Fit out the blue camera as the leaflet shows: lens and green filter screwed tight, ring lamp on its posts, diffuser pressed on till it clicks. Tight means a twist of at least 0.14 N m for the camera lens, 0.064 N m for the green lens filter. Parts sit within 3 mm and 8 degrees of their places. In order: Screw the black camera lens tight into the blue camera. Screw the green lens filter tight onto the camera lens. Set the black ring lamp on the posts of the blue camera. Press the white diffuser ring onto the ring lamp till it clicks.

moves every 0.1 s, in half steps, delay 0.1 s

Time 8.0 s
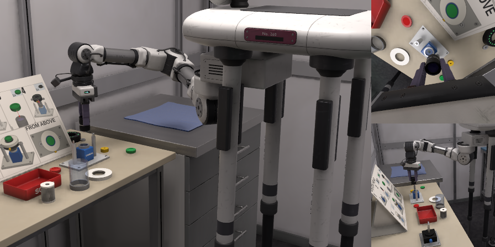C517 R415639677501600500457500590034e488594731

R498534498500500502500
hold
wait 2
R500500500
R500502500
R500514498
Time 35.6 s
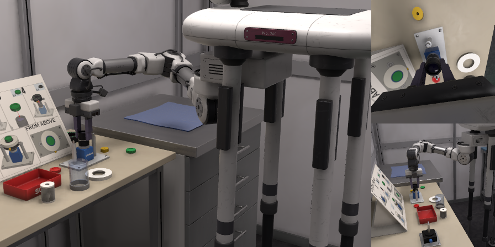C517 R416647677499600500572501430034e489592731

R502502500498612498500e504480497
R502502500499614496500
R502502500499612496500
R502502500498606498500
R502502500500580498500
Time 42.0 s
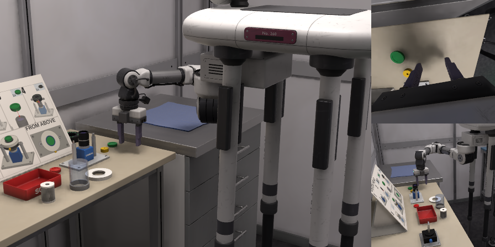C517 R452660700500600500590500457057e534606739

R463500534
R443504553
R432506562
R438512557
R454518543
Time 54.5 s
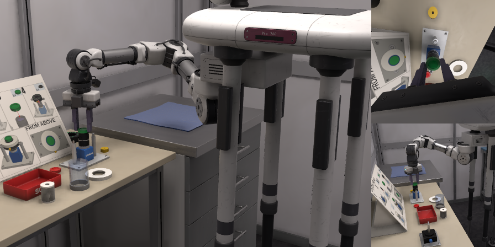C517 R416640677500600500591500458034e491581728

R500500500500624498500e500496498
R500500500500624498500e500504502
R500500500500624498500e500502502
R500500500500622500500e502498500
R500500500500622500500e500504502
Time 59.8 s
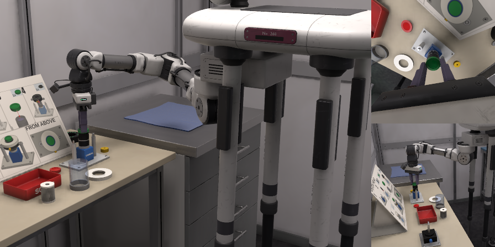C517 R416640677500600500490500599034e488596731

R500500500500620498500
R500500500500624498500
R500500500500624500500
R500500500500624500500
R500500500500624498500
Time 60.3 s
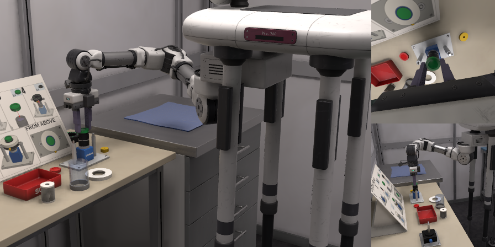C517 R416640677500600500577500563034e490588730

R500500500500624498500
R500500500500624498500
R500500500500624500500e507478495
R500500500500624498500e502498500
R500500500498622498500
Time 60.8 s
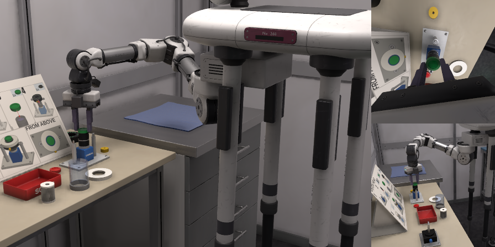C517 R416640677500600500585500448034e491581728

R500500500500622498500e498506502
R500500500500624498500
R500500500500624498500e498508502
R500500500500624500500e500506502
R500500500500624500500e500504502
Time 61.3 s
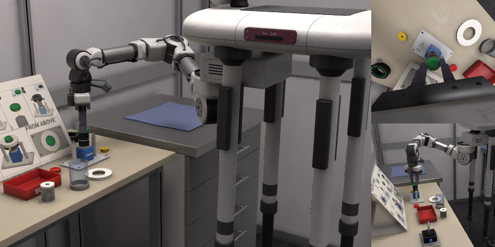C517 R416640677500600500492500400034e491582728

R500500500500624498500e500498500
R500500498500624498500e500494498
R500500500500624498500e498506502
R500500500500624498500
R500500500500624498500e498506502
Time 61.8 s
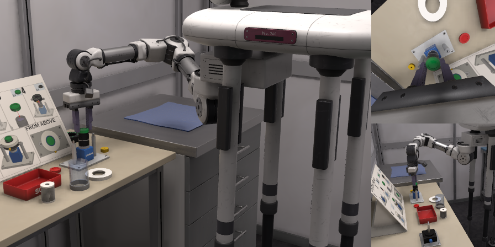C517 R416640677500600500407500464034e491581728

R500500498500624498500e500502500
R500500498500618498510
R500500498500590498509
R500500498500554500500
R500500500498512500500
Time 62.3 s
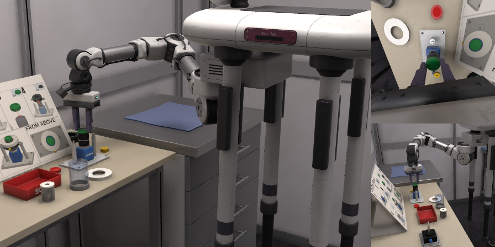C517 R416640677500600500413499548044e492577727

R500500502498474500500
R500500500500432500500e493530509
R500500500500400500500
R500500500500384502500
R500500502500382502500
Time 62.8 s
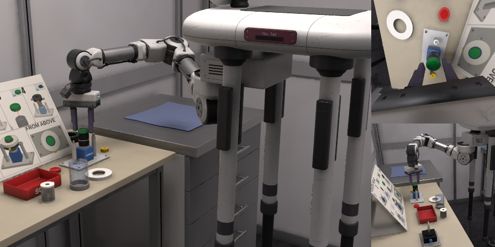C517 R416640677500600499400500498043e490584729

R500500500502382502500
R500500500502382500500
R500500500500382502500
R500500502500382502500
R500502500500382502500
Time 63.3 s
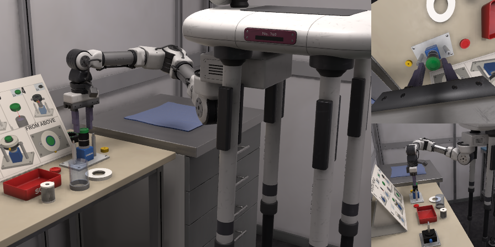C517 R416640677500600499453499412043e489592731

R500500500502382500500
R500500500500382500500e496514501
R500500500500384500500e500498500
R500500500500384502500
R500500500500382502500
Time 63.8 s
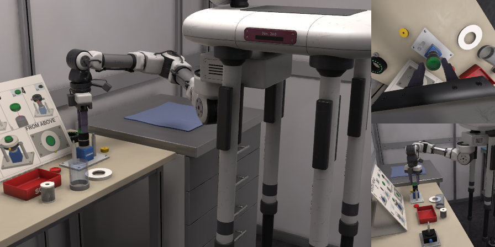C517 R416640677500600500554500416043e488595731

R500500500500382502500e502498500
R500500500500386502488e504484499
R500500500500414500500
R500500500500446500500
R500500500500474500500
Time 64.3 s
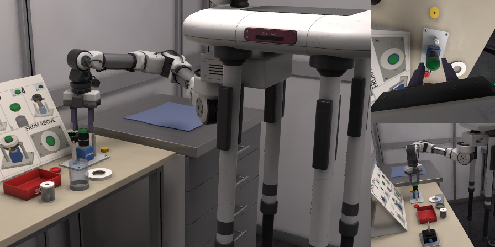C517 R416640677500600500600500491035e488595731

R500500500
hold
hold
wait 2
R500500500500516500506
R500500500500534500500
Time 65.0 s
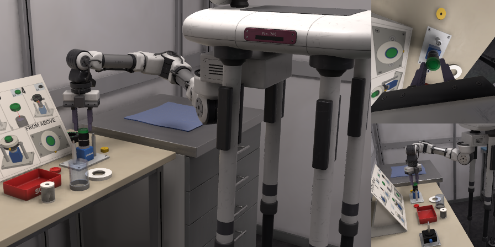C517 R416640677500600500600500498034e488595731

R500500500500562500500
R500500500500586500500
R500500500500600498500
R500500500500602498500
R500500500500602498500
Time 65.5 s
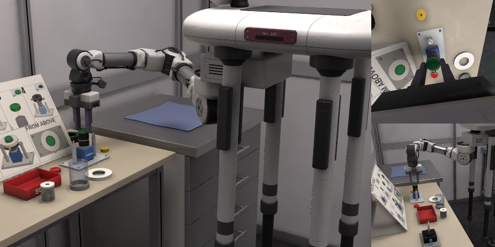C517 R416640677500600500570500428034e489590730

R500500500500602500500e503478494
R500500500500602500500
R500500500500602500500
R500500500500602498500
R498500500500598498500
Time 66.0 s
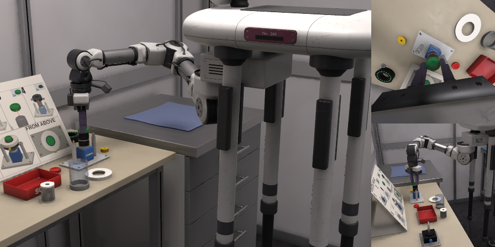C517 R416640677500600500485500401034e491582729

R498502500500572498500
R500500500500546500500e500506502
R500500500500532500500e497528510
R500500500500528500500
R500500500500528500500
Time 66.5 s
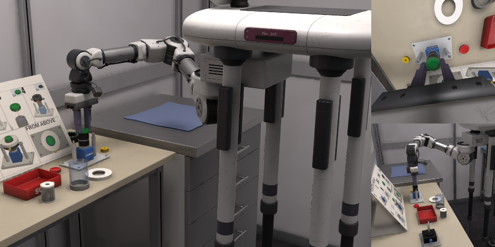C517 R416640677500600500445500416034e491583729

R500500500500528500500
R500500500500530500500
R500500500500528500500
R500500500500522500500
R500500500500514500500
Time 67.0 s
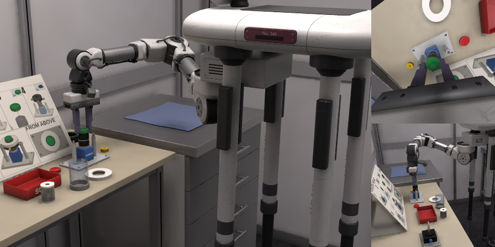C517 R416640677500600500426500433034e491580728

R500500500500498500500
hold
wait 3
R500500500500500500522
hold
hold
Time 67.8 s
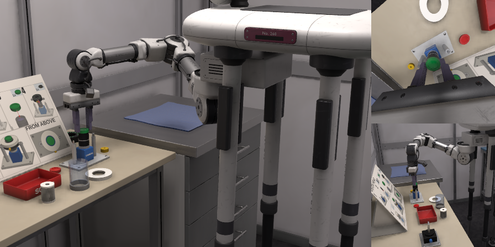C517 R416640677500600500425500433034e491580728

hold
hold
hold
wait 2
R501478508
R505460523500504500540
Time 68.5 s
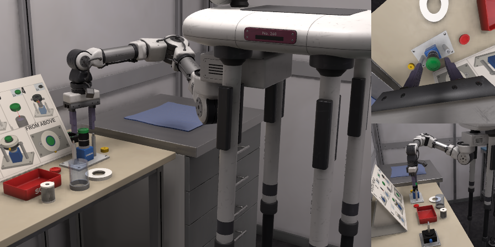C517 R416639677500600500426500433056e492580728

R512466562500522500540
R520486597500542500540
R519496619500562500540e561522526
R511498622500576498540e550528522
R491500620500582498531e525514511
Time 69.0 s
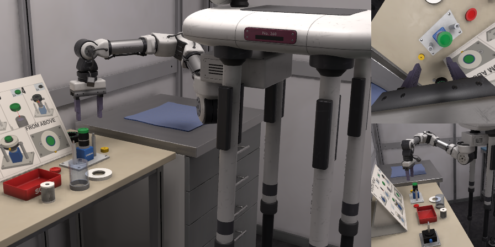C517 R419634698499600500407499462079e505581733

R467500615500582498500
R440500603500582500500
R420506591500582500500
R407520577500582500500
R409542565502580500500
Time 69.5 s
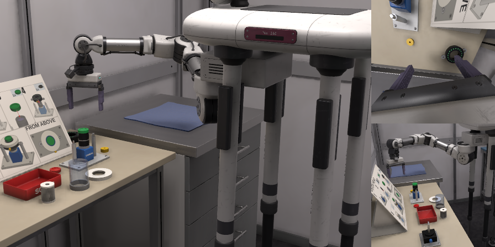C517 R406635726500600499407501536102e494582730

R427574549502578500500
R452596532502570500500
R474594517500546500500
R487574504500522500500
R496542499
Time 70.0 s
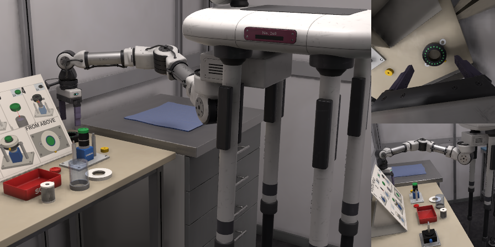C517 R393654735501600499440501580102e483592728

hold
hold
hold
R498500500
hold
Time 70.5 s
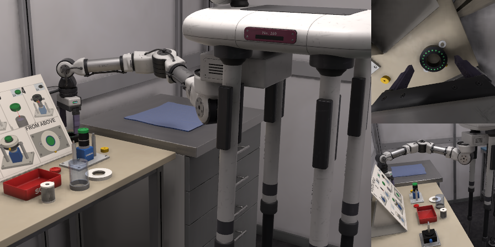C517 R393658735500600500441500581102e483592728

R500510500500500500494
R500524500
R500536500
R498540502
R498532502502500502500
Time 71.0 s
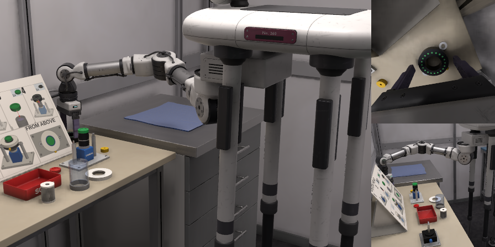C517 R392664735500600500441500581096e482596729

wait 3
R500500500
hold
hold
R500500500500500500470
hold
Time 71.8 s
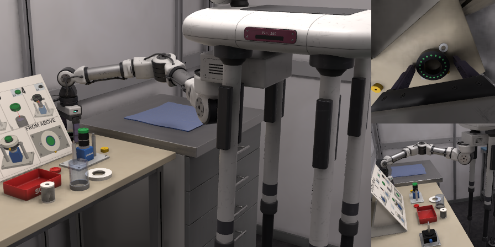C517 R392666735499600501441499581096e483596729

hold
hold
hold
hold
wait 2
R500484500500494500500
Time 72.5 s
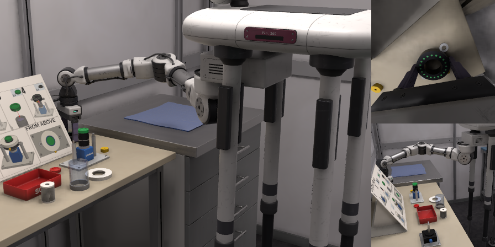C517 R392666735500600501441499581075e483596729

R500466500500482500500
R502444500500454500500
R506430499500426500500
R511418495500404502500
R519418492500392502500
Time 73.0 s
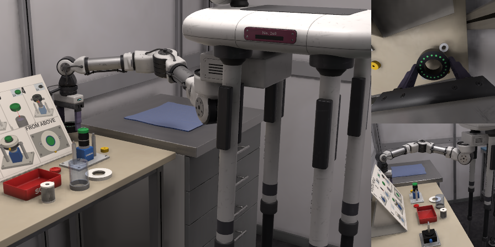C517 R394649735499600500406499534075e484591729

R532422488500386500500e528476506
R542428483500384500500e537484511
R555442477500384502500e550486517
R566458472500384502500
R575476469502384500500
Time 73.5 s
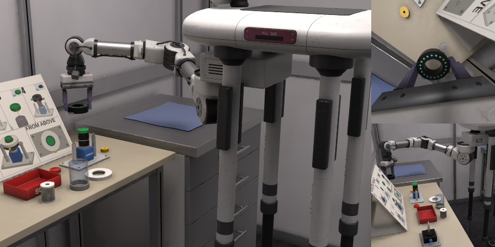C517 R407634729500600500423500436075e496586732

R577490466502384500500
R576498459500384500500
R571500453498384500500
R560500441498384500500
R547502429500386500500
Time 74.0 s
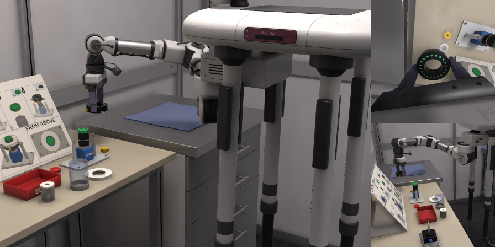C517 R425633717500600500517500401075e512589736

R524502420500386500500
R505502416498384500500e482492496
R487500416498384500500e461488491
R476498418500386500500
R466500419498388502500
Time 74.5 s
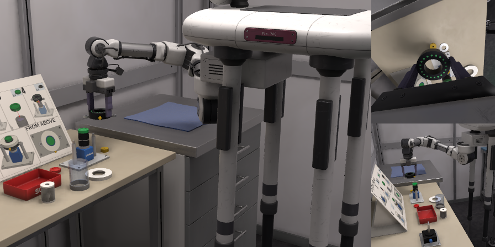C517 R425633698501600500589500455075e506590736

R464502423498394502500e440492484
R465500425500420502500e444476479
R468498431500448500500
R475504446500474500500
R482506465
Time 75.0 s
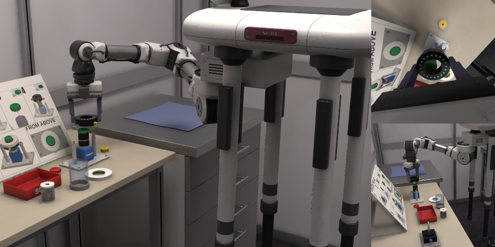C517 R416634679501600500599499517075e490588730

R492502483
R499500494
hold
R500500500
hold
hold
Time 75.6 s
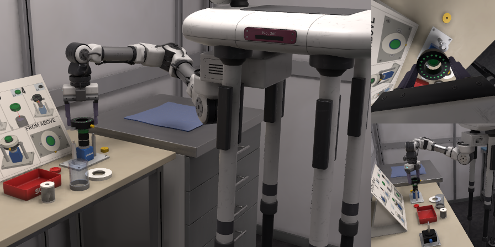C517 R415635677500600500599500517075e489588730

R500502500
R502506500
R502510500
R500510500
R500512500
R500512500
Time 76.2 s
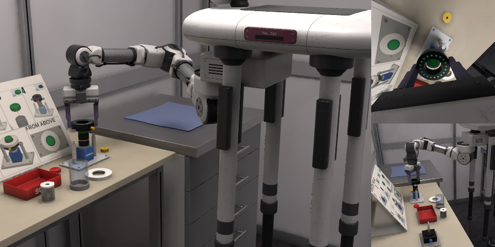C517 R415637677500600500599500517075e489589730

R500510500
R500510498
R500510498
R500512500
R500512500
